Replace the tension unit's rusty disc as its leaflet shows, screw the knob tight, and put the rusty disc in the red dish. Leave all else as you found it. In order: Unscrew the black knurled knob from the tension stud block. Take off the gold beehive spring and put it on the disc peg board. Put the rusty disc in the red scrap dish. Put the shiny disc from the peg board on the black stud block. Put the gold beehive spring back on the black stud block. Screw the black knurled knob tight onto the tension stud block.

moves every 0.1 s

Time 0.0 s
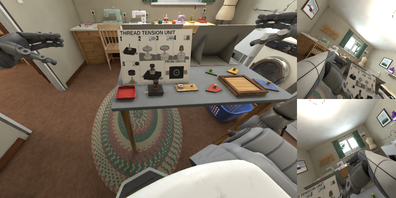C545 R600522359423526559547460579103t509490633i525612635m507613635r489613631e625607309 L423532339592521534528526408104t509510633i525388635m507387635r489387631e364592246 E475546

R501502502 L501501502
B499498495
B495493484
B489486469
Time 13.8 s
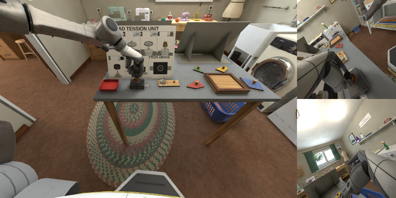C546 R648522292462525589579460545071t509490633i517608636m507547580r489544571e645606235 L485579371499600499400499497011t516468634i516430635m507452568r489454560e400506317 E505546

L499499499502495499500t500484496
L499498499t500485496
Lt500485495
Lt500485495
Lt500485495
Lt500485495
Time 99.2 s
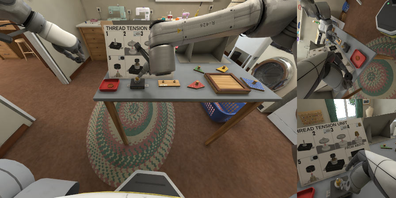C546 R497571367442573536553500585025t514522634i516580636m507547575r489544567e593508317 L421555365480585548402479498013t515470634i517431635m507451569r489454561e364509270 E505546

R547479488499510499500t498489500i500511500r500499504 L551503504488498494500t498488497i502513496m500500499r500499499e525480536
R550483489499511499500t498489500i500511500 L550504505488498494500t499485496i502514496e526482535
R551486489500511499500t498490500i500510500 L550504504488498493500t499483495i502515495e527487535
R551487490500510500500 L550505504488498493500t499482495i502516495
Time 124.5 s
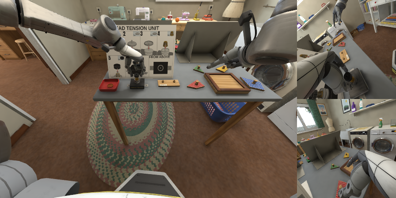C546 R577553354470571564590500543050t511505634i516597636m506547580r489543571e641506268 L485578370500600500400500493020t514475634i517424635m507453580r489457571e402500314 E505546

hold
hold
hold
Lt501496500i500502500
Lt501495500i500503500
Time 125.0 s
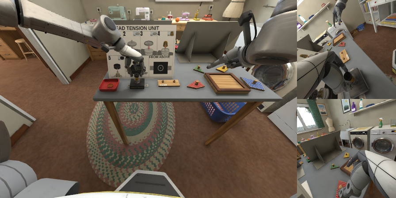C546 R577553354470571564590500543050t511505634i516597636m506547580r489543571e641506268 L485578370500600500400500493019t515474634i517424635m507453580r489457571e402500314 E505546

L500499499500501500500t501495500
Lt501496500i500503500
L500499499500501500500t500496500i499503500
L500499499500503500500t500501500i499503500
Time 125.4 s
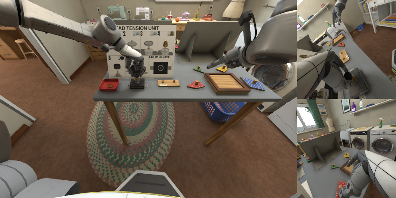C546 R577553354470571564590500543050t511505634i516597636m506547580r489543571e641506268 L485578370500600500400500495013t515469634i517428635m507453580r489457571e402500314 E505546

L500499499500509500500i500504500
L500499499500518500500t501494498i501505499
L499500500500532500500t501486497i502511497m500500497r500500497
L499500499500545500500t502481495i503516495
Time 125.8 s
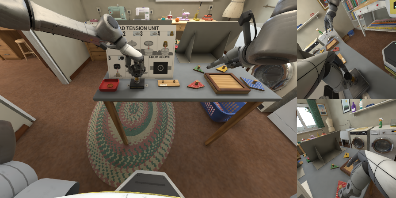C546 R577553354470571564590500543050t511505634i516597636m506547580r489543571e641506268 L485578370500600501403500523012t515468634i517429635m507453579r489457570e405505319 E505546

L500500499500551500500t501483495i502516495m500500497r500500497
L501500499499552501500t501484495i502517495m500500497r500500497
L500500498499552501500t501484495m500500497r500500497
L500500498500553501500t501484495m500500497r500500497e552511519
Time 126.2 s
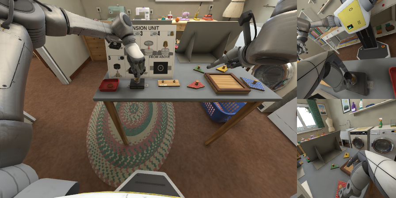C546 R577553354470571564590500543050t511505634i516597636m506547580r489543571e641506268 L485578370501600500447501585011t516468634i516430635m507452575r489457566e421514329 E505546

L500500498500552502500t501483495m500500497r500499497
L500500498500552502500t501483495m500500497r500499497
L500500498500553502500t501482495i502515495m500500497r500499497
L500499498501552502500t501482495m500500497r500499498
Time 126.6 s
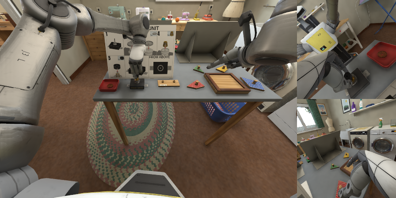C546 R577553354470571564590500543050t511505634i516597636m506547580r489543571e641506268 L485578370501600500523500597011t515468634i516431635m507452571r489456562e438515333 E505546

L500499498501552501500t501482495m500500497e528486496
L500500498500553501500t501482495m500499498r500499499e525476490
L500499498501552502500t501482495r500498499
L500499498501552501500t501482495m500499499e507475487
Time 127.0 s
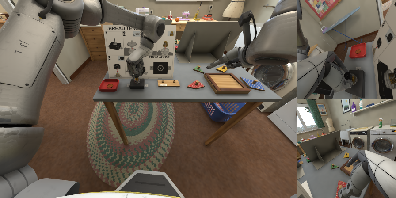C546 R577553354470571564590500543050t511505634i516597636m506547580r489543571e641506268 L485578370501600500585500553011t515468634i516430635m507452568r489454561e446506330 E505546

L499499498500552501500t501482495
L499499498501552501500t501483495
L499499498501553500500t501482495
L498500498500553500500t501483495
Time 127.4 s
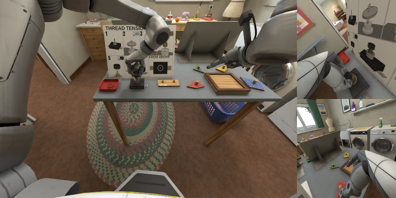C546 R577553354469571564590501543050t511505634i516597636m506547580r489543571e641506268 L485578370500600500597500477011t516468634i516430635m507451568r489453560e441496324 E505546

L498500498500552500500t501483495
L499499499501552500500t501483495
L498500499501553500500t501483495
L498500498500551499500t501483495
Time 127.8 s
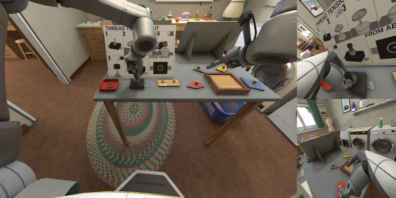C546 R577553354469571564590500543050t511505634i516597636m506547580r489543571e641506268 L485578371499600500553500415011t516468634i516430635m507451568r489453560e424493319 E505546

L498499499500542499500t501483495
L498499499501531499500t501483495
L499500499501517499500t501483495
Lt501483495
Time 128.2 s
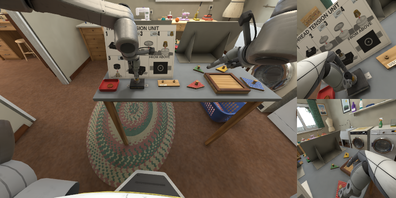C546 R577553354470571564590500543050t511505634i516597636m506547580r489543571e641506268 L485578370499600500508500400011t516468634i516430635m507451568r489453560e411496316 E505546

Lt501483495
Lt501483495
Lt500487497i502512497
Lt500496499i501504499
L499500499500498500500t500501500i500499500
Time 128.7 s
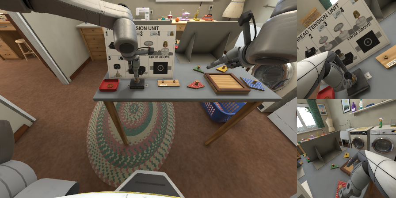C546 R577553354470571564590500543050t511505634i516597636m506547580r489543571e641506268 L485578370500600500508500400012t515468634i516429635m507451568r489453560e410496316 E505546

L499500499500493500500e509496502
L499499499500487500500t500501500i500499500
L499499499500475500500
L499500499500463500500t500502500i500497500
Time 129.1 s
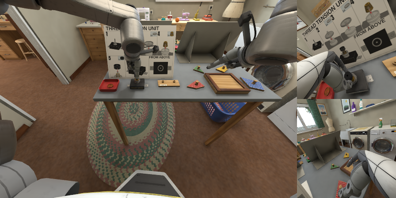C546 R577553354470571564590500543050t511505634i516597636m506547580r489543571e642506268 L485579370500600500537500407015t515470634i516427635m507451568r489453560e417494317 E505546

L500499499500454500500t500503500e546497512
L501499499500449501500i500498500
L500499499500446501500t500502500i500501500m500501502r500501502
L500500499500446501500t500502500i500501500m500501506r500502505
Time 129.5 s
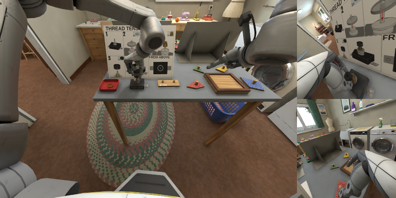C546 R577553354470571564590500543050t511505634i516597636m506547580r489543571e641506268 L485578370501600500591500459018t515473634i516426635m507452569r489454561e434495323 E505546

L499500499500446501500i500499500m500501506r500501506e535518514
L499500499500446500500m500500507r500501506
L500499499500446500500m500500502r500501505
L499500499499446500500m500500502r500502504
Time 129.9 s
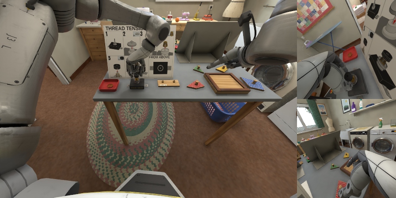C546 R577553354470571564590500543050t511505634i516597636m506547580r489543571e641506268 L485578370500600500593500538020t514474634i516424635m507452575r489456569e445503328 E505546

L499500499499447500500m499500502r500501503e505525512
L499500500500447500500
L499500499500446499500m500500502
L498500499500446499500m500500502
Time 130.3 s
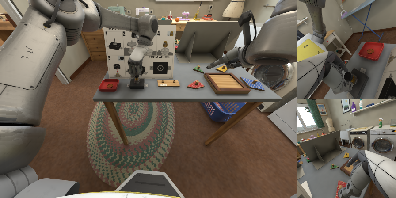C546 R577553354470571564590500543050t511505634i516597636m506547580r489543571e641506268 L485578370499600500537500593020t514474634i516424635m507453577r489456571e443512332 E505546

L498500499500446499500m500500502e472511503
L498500499500446499500m500500502
L498499499500446498500m500500502
L498499499500446498500e455495489
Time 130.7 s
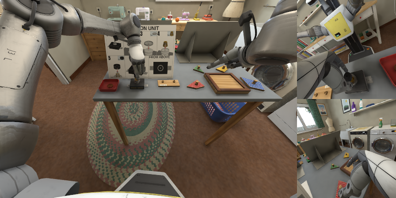C546 R577553354469571564590500543050t511505634i516597636m506547580r489543571e641506268 L485579370499600500458499591020t514474634i516424635m507453580r489456571e428514331 E505546

L499498499500446498500
L499498499501446498500
L499498499501445498500
L499498499501447498500e464480473
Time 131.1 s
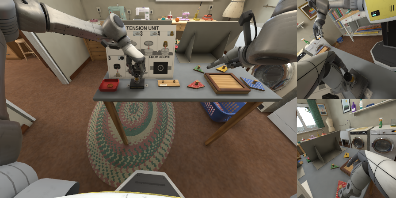C546 R577553354470571564590500543050t511505634i516597636m506547580r489543571e642506268 L485579370498600500405498532020t514474634i516424635m507453580r489456571e410507322 E505546

L499498499501457498500
L499498499501469498500
L499499500501483498500
hold
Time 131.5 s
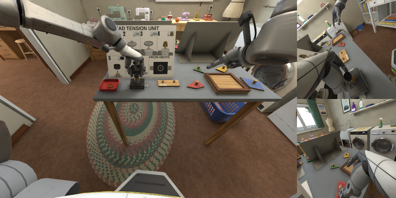C546 R577553354470571564590500543050t511505634i516597636m506547580r489543571e641506268 L485579370500600500400500494020t514474634i516424635m507453580r489456571e403501314 E505546

hold
hold
Lt501498500
Lt501495500i500504500
hold
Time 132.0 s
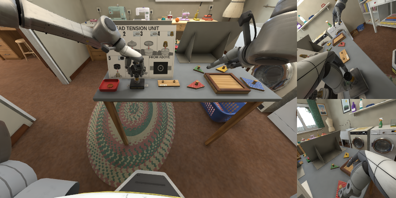C546 R577553354470571564590500543050t511505634i516597636m506547580r489543571e641506268 L485578370500600500400500494018t515472634i516425635m507453580r489456571e402501314 E505546

L500499499500501500500t501496500
Lt501496500i500504500
L500499499500503500500t500501500
L500499499500509500500t500500499i500499500
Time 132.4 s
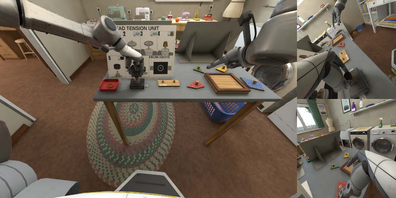C546 R577553354470571564590500543050t511505634i516597636m506547580r489543571e641506268 L485578370500600500400500496013t515469634i517428636m507453580r489456571e402501314 E505546

L500499499500518500500t501493498i501505498m500500499r500500499
L499500499500532500500t501486497i501511497m500500496r500500497
L500500499500545500500t502482495i502516495
L501500499500551501500t501484496m500500497r500500497e540520528
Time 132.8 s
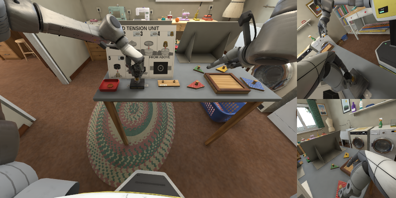C546 R577553354470571564590500543050t511505634i516597636m506547580r489543571e642506268 L485578370501600501409500541011t516468634i516429635m507453577r489456569e408508322 E505546

L501500499500552501500t501485496m500500497r500500497
L501499499500552501500t501485496i502515496m500500497r500500497
L500500498499553501500t501484495m500500497r500500497e552512519
L501500498499553502500t501484495m500500497r500499497
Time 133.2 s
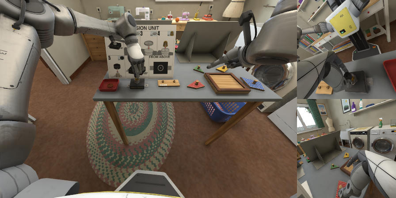C546 R577553354470571564590500543050t511505634i516597636m506547580r489543571e641506268 L485578370502600500464500593011t516468634i517430635m507453574r489456565e426514331 E505546

L501500498500553502500t501484495i502514496m500500497r500499497
L500500498500553501500t501483495m500500497r500499497
L500500498500552501500t501483495m500500497
L500500498501552502500t501483495m500499497r500499498e528488496
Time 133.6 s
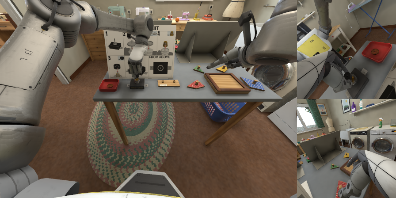C546 R577553354470571564590500543050t511505634i516597636m506547580r489543571e641506268 L485579370502600499541500591011t515468634i516430635m507453570r489455561e441514333 E505546

L500499498501553502500t501483495
L500499498501553501500t501483495m500499499r500498499
L500500498500552501500t501483495
L499500498500553501500t501483495e498477488
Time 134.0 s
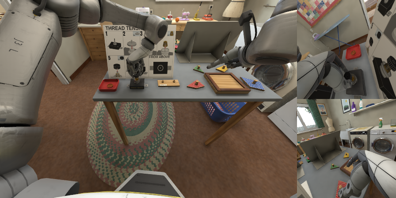C546 R577553354470571564590500543050t511505634i516597636m506547580r489543571e641506268 L485578370501600499593499536011t516468634i516430635m507452568r489453560e445505329 E505546

L499499498501553501500t501483495
L499499497501553500500t500483495
L499500498500552500500t500483495
L498500498500552500500t500484495
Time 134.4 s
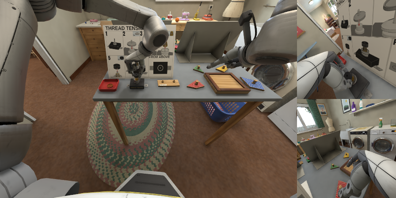C546 R577553354469571564590501543050t511505634i516597636m506547580r489543571e641506268 L485578371500600499591500459011t516468634i516430635m507452568r489453560e437496324 E505546

L498499498501553500500t500484495e461491488
L498500498501553500500t500484495
L498500498500551499500t500484495
L498500499500542499500t500484495
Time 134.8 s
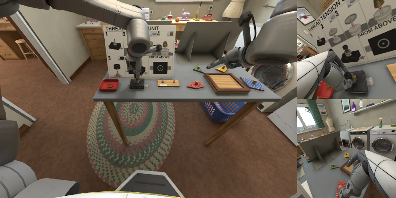C546 R577553354469571564590500543050t511505634i516597636m506547580r489543571e641506268 L485579370499600499535500406011t516467634i516430635m507452568r489453560e418495318 E505546

L498500499501531499500t500484496e470507492
L498499499501517499500t500484495
Lt500484495
L499500499t500484495
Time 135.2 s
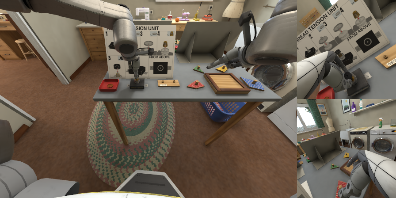C546 R577553354470571564590500543050t511505634i516597636m506547580r489543571e641506268 L485579370500600500507500400011t516467634i516430635m507452568r489453560e410496316 E505546

Lt500484495
Lt500488497i502511497
L498500499500499500500t500496499i501504499
L498500499500497500500t500501500i500499500
L499500499500493500500
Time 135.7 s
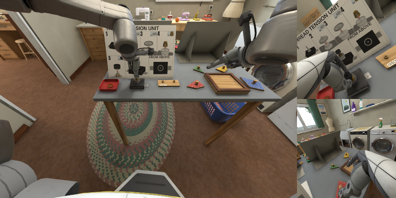C546 R577553354470571564590500543050t511505634i516597636m506547580r489543571e641506268 L485579370500600500509500400012t515468634i517428635m507452568r489453560e411496316 E505546

L499500499500487500500t500501500
L499499499500475500500t500501500i500499500
L500499499500463500500t500503500i500498500
L500499500500455500500e546497512
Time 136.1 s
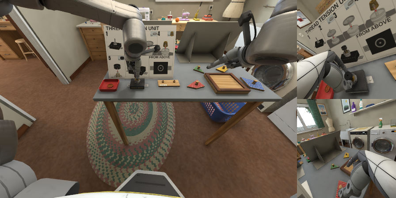C546 R577553354470571564590500543050t511505634i516597636m506547580r489543571e641506268 L485579370501600500544500410015t515470634i516427635m507452568r489453560e421494319 E505546

L500500500500449501500m500500501
L500499499500447501500t500502500m500501506r500502505
L500499499500447500500m500502507
L499500499500447500500t500502500i500499500m500501508r500501506
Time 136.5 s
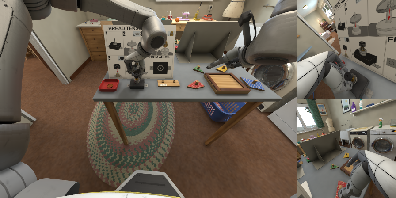C546 R577553354470571564590500543050t511505634i516597636m506547580r489543571e641506268 L485578370501600500594500467018t515473634i516425635m507453573r489455564e438497324 E505546

L499500499499446501500m500500503r500501506e529521514
L500500499499447501500m500500502e526518510
L500500499500447500500m500500502r500502504e518517509
L499500499500447499500r500501502
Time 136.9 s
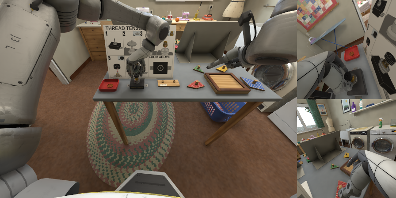C546 R577553354470571564590500543050t511505634i516597636m506547580r489543571e641506268 L485579370500600500589500546019t515474634i517424635m507453577r489456570e447504329 E505546

L498500499500447499500m500500502
L498500500500447500500m500500502e489521509
L498500500500447499500
L499500499500447499500
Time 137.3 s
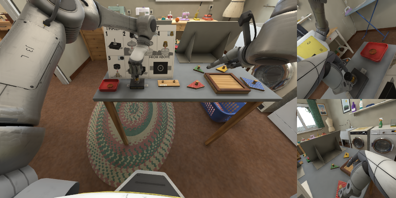C546 R577553354470571564590500543050t511505634i516597636m506547580r489543571e641506268 L485579370499600501529500596019t515474634i517424635m507454579r489457571e442511332 E505546

L498500499500446499500
L498499499500446498500
L498499499500448498500
L499499499500457498500
